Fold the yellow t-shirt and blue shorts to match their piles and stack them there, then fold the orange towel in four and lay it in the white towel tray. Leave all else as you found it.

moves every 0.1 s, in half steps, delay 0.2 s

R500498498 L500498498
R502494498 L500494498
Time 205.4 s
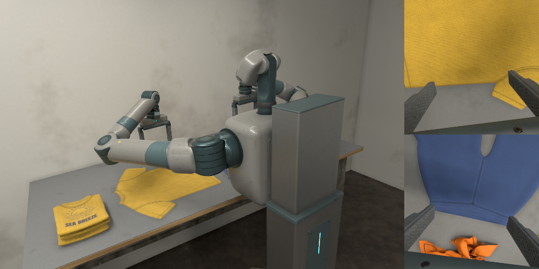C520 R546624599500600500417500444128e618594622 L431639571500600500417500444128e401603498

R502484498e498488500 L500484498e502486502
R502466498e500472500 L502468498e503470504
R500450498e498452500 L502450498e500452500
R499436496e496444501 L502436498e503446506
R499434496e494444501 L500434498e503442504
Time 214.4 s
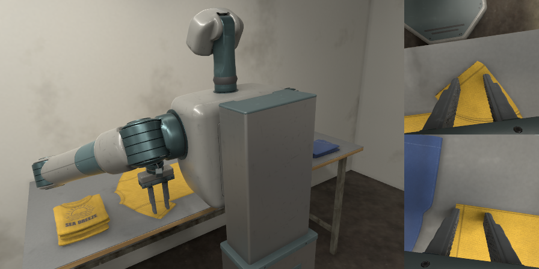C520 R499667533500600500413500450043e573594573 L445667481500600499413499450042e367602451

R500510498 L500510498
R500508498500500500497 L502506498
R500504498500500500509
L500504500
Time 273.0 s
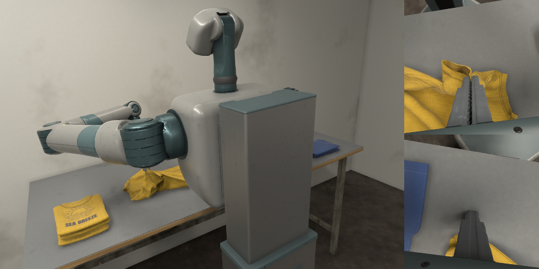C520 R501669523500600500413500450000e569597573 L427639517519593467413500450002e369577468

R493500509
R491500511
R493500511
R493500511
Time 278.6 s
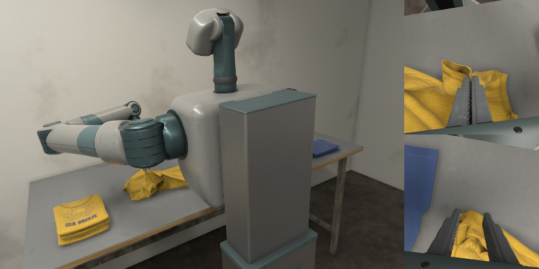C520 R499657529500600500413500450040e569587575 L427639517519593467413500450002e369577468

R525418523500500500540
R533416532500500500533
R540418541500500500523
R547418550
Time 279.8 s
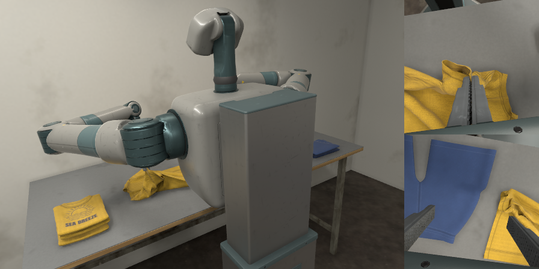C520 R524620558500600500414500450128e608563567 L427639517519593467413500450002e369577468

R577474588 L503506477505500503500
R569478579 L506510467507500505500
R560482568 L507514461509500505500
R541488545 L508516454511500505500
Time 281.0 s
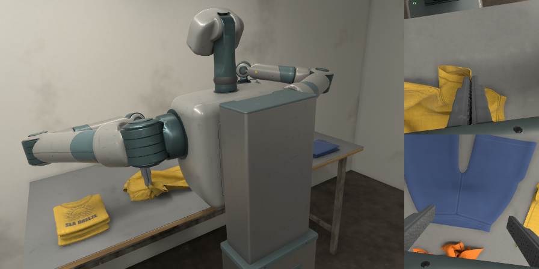C520 R542614580500600500413500450128e623562559 L432649498509598483413500450002e362582454

L514544442515500508500
L512546442513500508500
L511544446513500506500
L509542450511500507500
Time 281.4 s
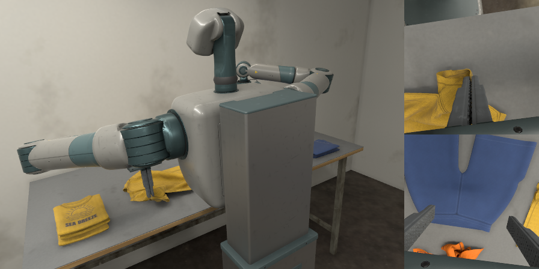C520 R542614580500600500413500450128e623562559 L435657488504600491413499450002e361587448

L510540454511500505500
L509536460509500505500
L508530467507500505500
L505520477505500503500
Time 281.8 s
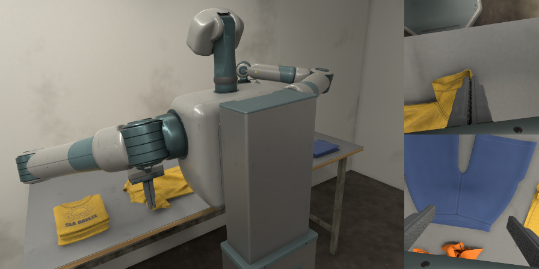C520 R542614580500600500413500450128e623562559 L436664481501600498413500450002e360593443

hold
hold
hold
hold
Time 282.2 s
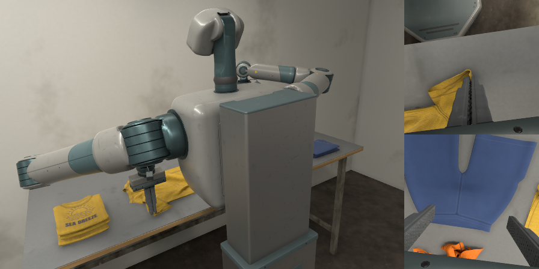C520 R542614580500600500413500450128e623562559 L437666478500600500413500450002e361596442

hold
L499498496
hold
R499496496
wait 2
L497500496
L491500493
L482500488
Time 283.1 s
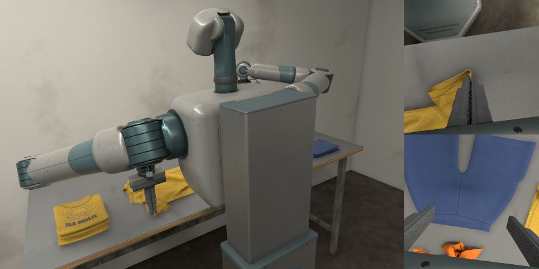C520 R542614580500600501413500450128e623562559 L437666478500600500413500450002e361596442

L475500483
L473500483e483482466
L473500483
L472498484
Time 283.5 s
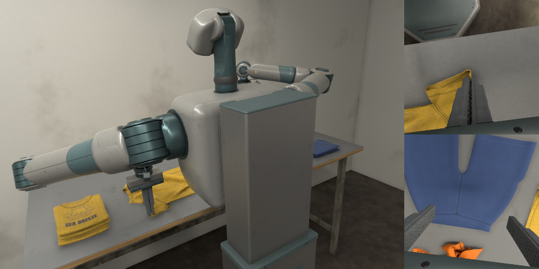C520 R542614580500600500413500450128e623562559 L434667476500600500413500450002e359595438

L470498484
L470498484
R497498496 L469498482
L469498482
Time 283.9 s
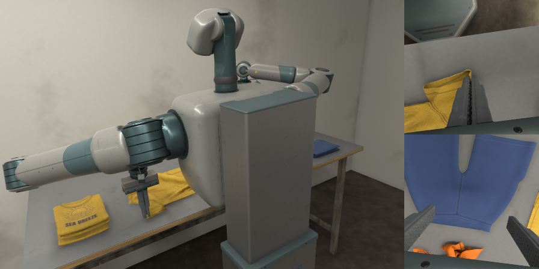C520 R542614580500600500413500450128e623562559 L430667474500600500413500450002e357592432

hold
L484500490
hold
hold
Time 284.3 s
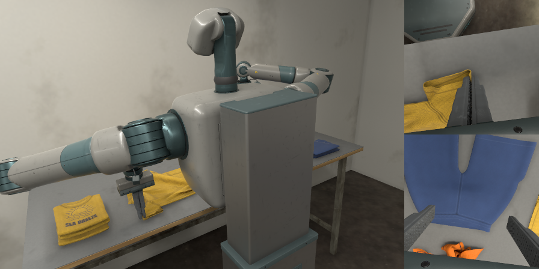C520 R542614580500600500413500450128e623562559 L427667473501600500413501451003e356591427

hold
L506500501
L521500507
L532500514
L535502517
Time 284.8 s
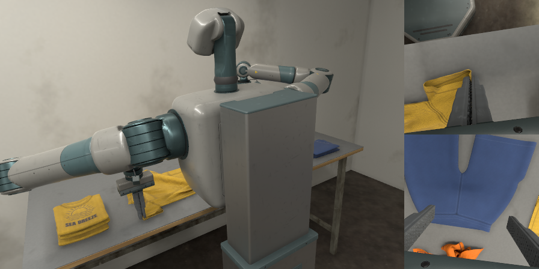C520 R542614580500600501413500450128e623562559 L429667474501600500413501451003e356592429

L539502519
L541502521
L541502521
L539502519500500500515
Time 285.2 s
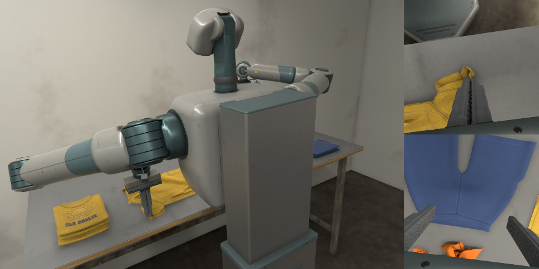C520 R542614580500600501413501450128e623562559 L435667477500600500413500450002e360595439

L530500514
L517496506500500500517
L506494501
L502490500
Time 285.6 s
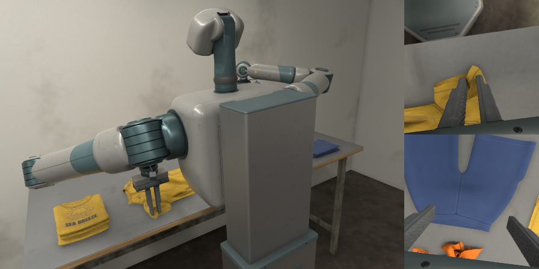C520 R542614580500600501413500450128e623562559 L440667480500600499413499450034e363598446

L498476502e495478507
L497458505e493466511
L491442509e489454510
L487434512e487446508
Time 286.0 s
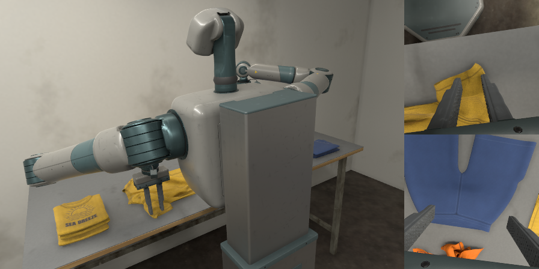C520 R542614580500600501413500450128e623562559 L440664481500600499413499450034e363595448

L482426517e484444502
L476422519e484438498
L467420527
L458420534
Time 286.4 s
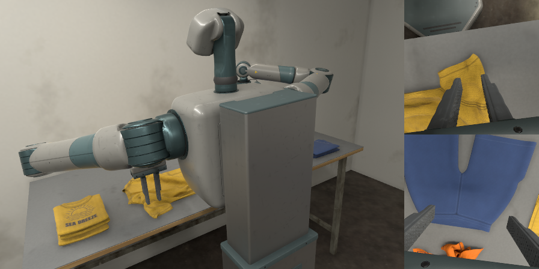C520 R542614580500600501413500450128e623562559 L437652483500600500413500450034e361586449

L447424544
L438428549
L427434556
L418440562
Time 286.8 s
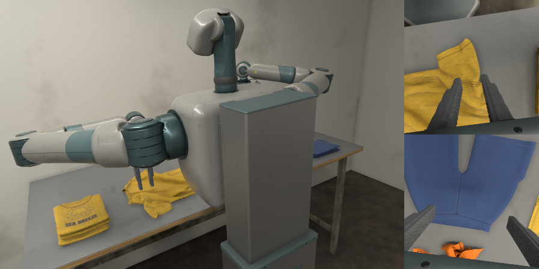C520 R542614580500600501413500450128e623562559 L429640490500600499413499450034e358575446

L409450569
L405458572
L401468574
L401474574
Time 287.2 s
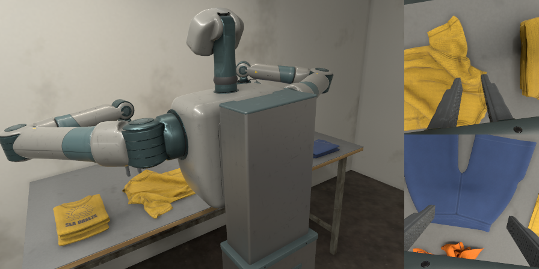C520 R542614580500600501413500450128e623562559 L415631502500600499413500450034e356570441

L403482572e501486504
L407488569
L414492564
L425496557
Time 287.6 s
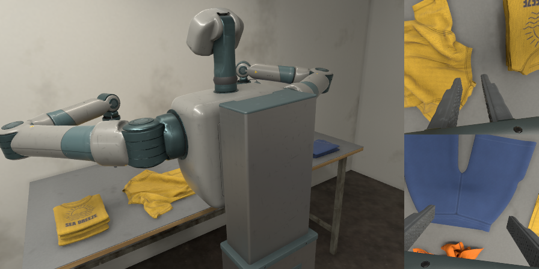C520 R542614580500600501413501450128e623562559 L398627514501600499413500450034e356567441

L451498537
L474498518
hold
L498498498502500502500
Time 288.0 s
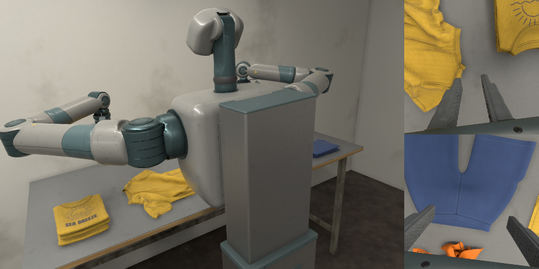C520 R542614580500600501413501450128e623562559 L389627522500600499413500450034e357567444

hold
L500500498
B500498500
B499492499
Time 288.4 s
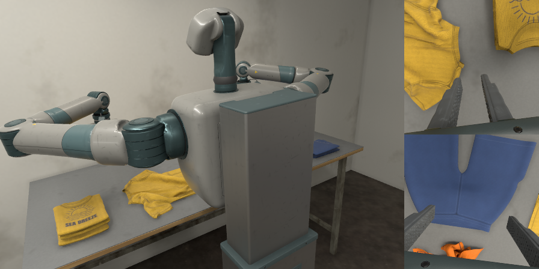C520 R542614580500600501413500450128e623562559 L388627522500600500413500450034e356567443

B499484499
B498476498
B497467497
B497459496
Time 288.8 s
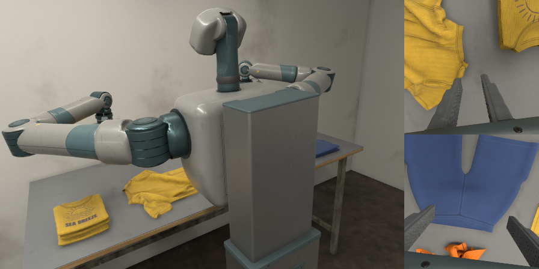C520 R547614582501600501413501450128e629562561 L394627525500600500413500450034e362567447

B497453495
B496448494
B495442494
B495438494
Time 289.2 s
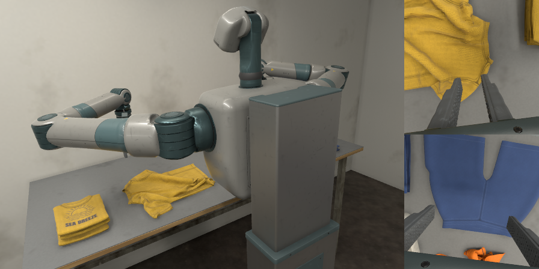C520 R569614591500600501413501452128e649562568 L414627536500600500412500452034e381567458

B494435494
B494432493
B494430493
B495431493
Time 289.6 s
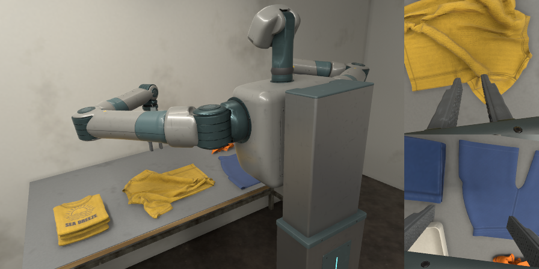C520 R598614602500600501412501453128e678562578 L442627550500600500411500453034e407567473

B495432493
B494433493
B494436494
B495441494
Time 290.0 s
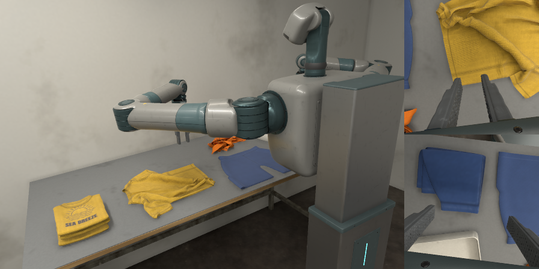C520 R629614614500600500411500455128e709562588 L472627565500600500410499455034e436567488

B496445495
R495496497500500500500 B496451495
B496458496
B497465496
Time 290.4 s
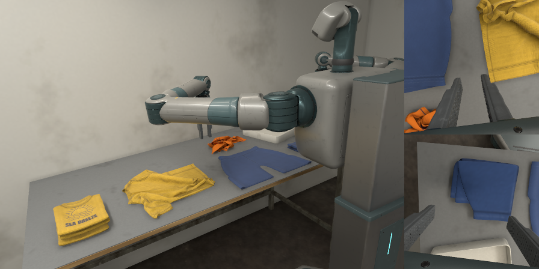C520 R655614622500600500410500457128e733562595 L497627576499600500410499457034e459567500

B498472497
B499480498
B499489499
hold
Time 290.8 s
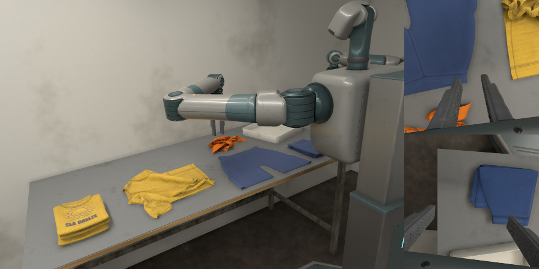C520 R668614627500600500410500457128e746562599 L510627582499600500409499458034e471567506

hold
hold
hold
hold
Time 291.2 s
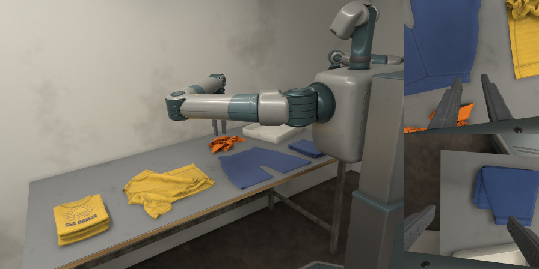C520 R668614626500600500410500457128e747562599 L510627582500600500409500458034e472567507

hold
hold
hold
hold
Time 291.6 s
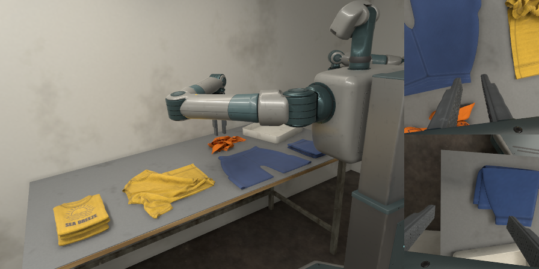C520 R669614627500600500409500458128e747562599 L511627582500600500409500458034e472567507

B501507500
B502519500
B503528500
B503527500
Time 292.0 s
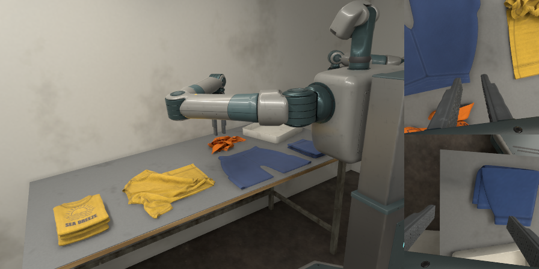C520 R667615626499600500409500458128e744562598 L508626582499600500409499458034e469567506

B502515500
hold
hold
hold
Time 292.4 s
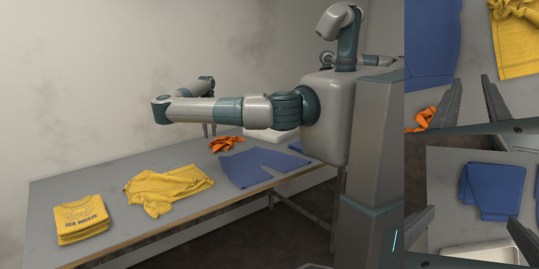C520 R656614622501600501410501457128e737562595 L498628578500600500409500458034e461567503

hold
hold
hold
hold
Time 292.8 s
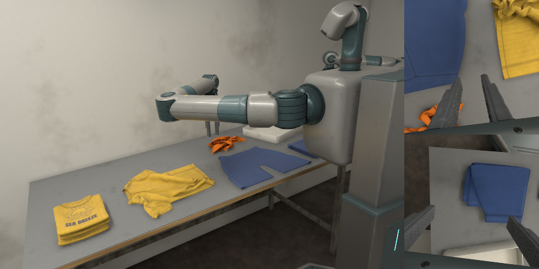C520 R659614623500600500409500458128e737562595 L501627579500600500409499458034e462567503

hold
hold
hold
hold
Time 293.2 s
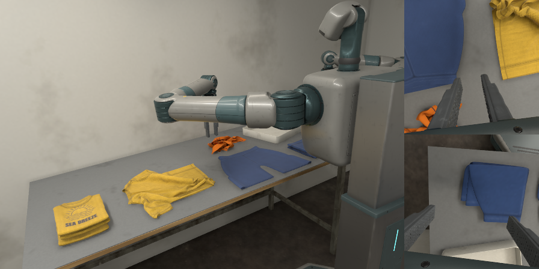C520 R659614623500600500409500458128e737562595 L500627579500600500409500458034e462567503

hold
R482498484500500500494
R461500469500500500488
R444502457
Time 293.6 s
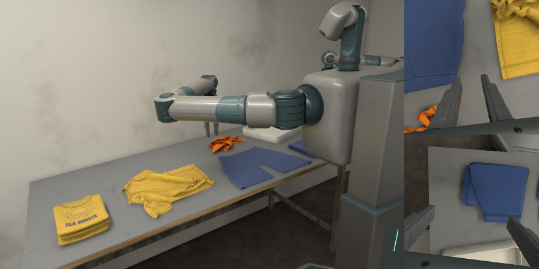C520 R658614623500600500409500458124e737562596 L500627579500600500409500458034e462567503

R433502451500498500494
R426502446
R421502442500498500493
R417504439e426494547
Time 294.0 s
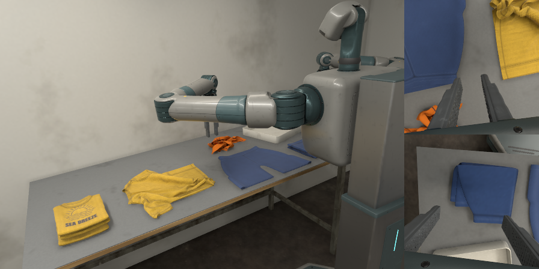C520 R648615615500600501410500457110e730562601 L500627579500600500409500458034e462567503

R415506437500498500494
R410510432
R405512428498498502494
R403514425
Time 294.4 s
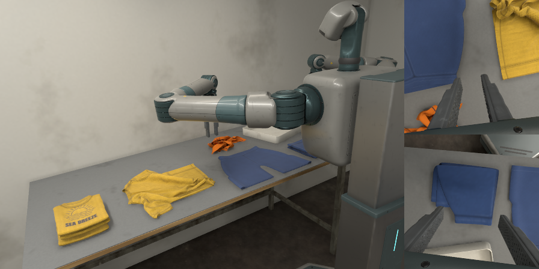C520 R633616605501600501410501456097e716562609 L500627579500600500409500458034e462567503

R401514423498498500494e383500544
R400516421
R398518421500498500494
R396522419
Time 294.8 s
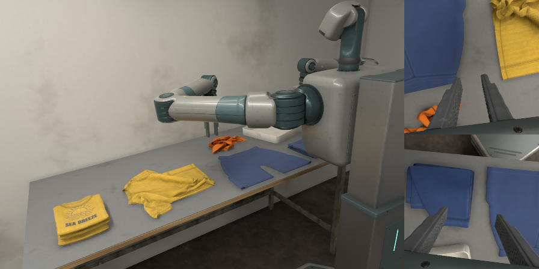C520 R617619593501600500410501456085e697562616 L500627579500600500409500458034e462567503

R396524419500498502494
R396524419e354514510
R396526419498498502494e357512502 L502498500500500500505
R396528419 L507504505
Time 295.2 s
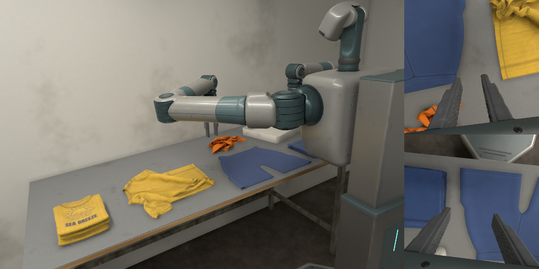C520 R599623580501600501411501455073e672563620 L500627579500600500409500458034e462567503

R398532419500498502493 L510508513
R400534421500498502500 L515514520500498500500
R403536423500498502494 L515518524
R407536424 L518522526
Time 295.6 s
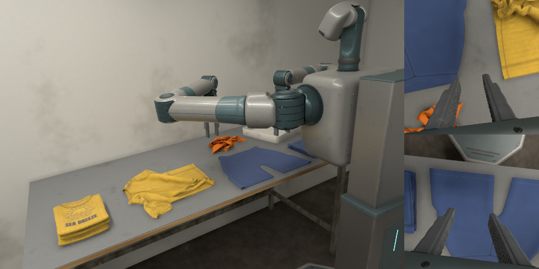C520 R582628566501600501411501454060e647566618 L501628581500600500409500458039e463568505

R409538424498498502494 L520526528500498500500
R413542427 L522530529500496500500
R416544431500498502494 L522534529
R418544433500498502500 L522536529
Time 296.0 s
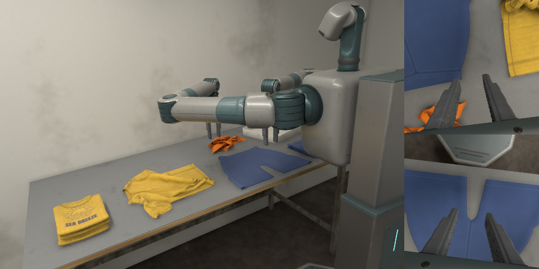C520 R566635554501600500412501453048e627571611 L504633585500600499410500456039e465570510

R422542434 L520540530502496502504
R425542438500498502500 L520544528
R429544441 L518546526502496500500
R436544444 L515548522
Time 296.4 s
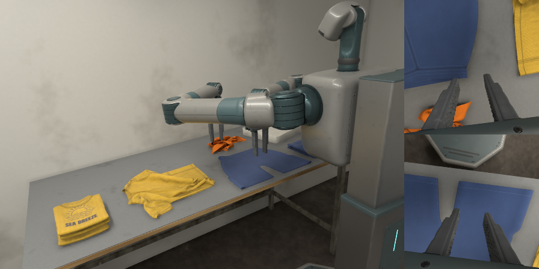C520 R552643543501600500412501452042e611576602 L507640590500600500411500454043e468574515

R438544448500498502500 L515550518500496500500
R445544451 L512552514
R447542453 L512552513500496500503e514524516
R452540456 L510550511
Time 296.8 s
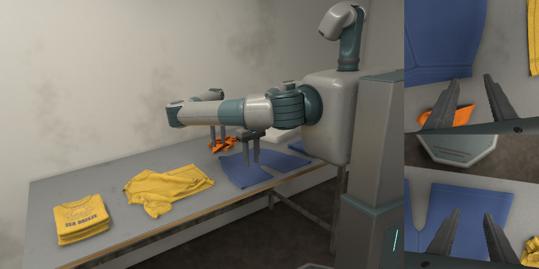C520 R541651534501600500413501451042e600581593 L509649594500600499412500453043e471579518

R456538458 L507546509502498500495
R461534463500498502500 L505544505
R463534465 L504542501500498502500
R465530468 L504538501
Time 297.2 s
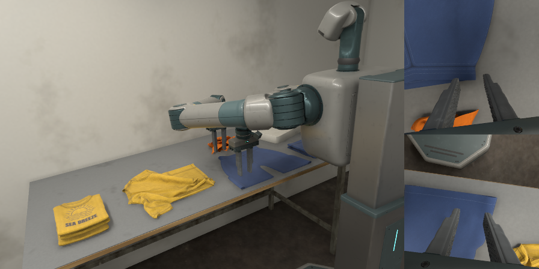C520 R533657527501600500413501451042e592585586 L510657596500600500413500452041e473583520

R470526474 L504532501500498500500
R481518482 L504520499
hold
hold
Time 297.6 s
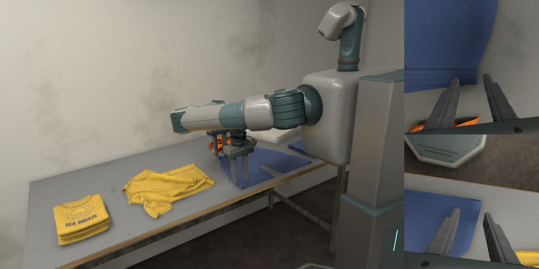C520 R527662522501600500413501451042e588588580 L510663596500600499413500451042e474586520

hold
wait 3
R506498501 L504496497
hold
hold
